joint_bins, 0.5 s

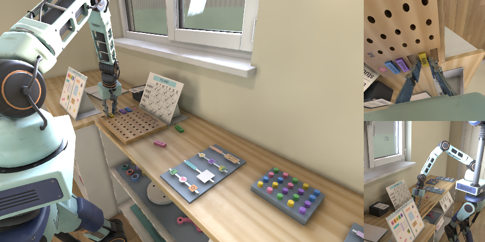R joints -51 56 20 92 -2 19 -46, 224 582 807, -11 35 -93, -95 -30 0, 28. Torso joints 380. Base. Camera 204 -481 1281, 33 82 -48, 92 -38 -2

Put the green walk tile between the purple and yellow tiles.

129 116 128 133 130 135 133 114 128 128 128 128
